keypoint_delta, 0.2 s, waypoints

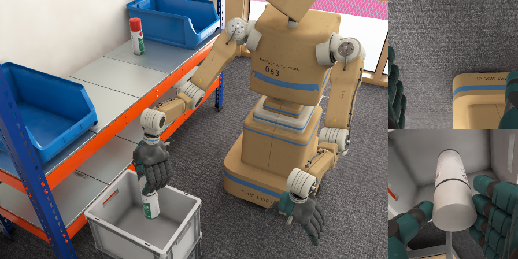R -206 1008 973, -15 96 -23, 70 -6 -71, 53, tips 0 -40 179, 43 39 183, 14 39 183, -14 39 183, -43 38 183. L 346 1082 830, 10 98 19, -87 0 49, 156, tips 0 97 180, 43 -93 183, 14 -93 183, -14 -93 183, -43 -93 183. Camera 1539, -1 61 79, 100 2 0

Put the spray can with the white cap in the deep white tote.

R501505500508498490487500511t500526492i500487497m500486497r500487497l500487497 L500501500
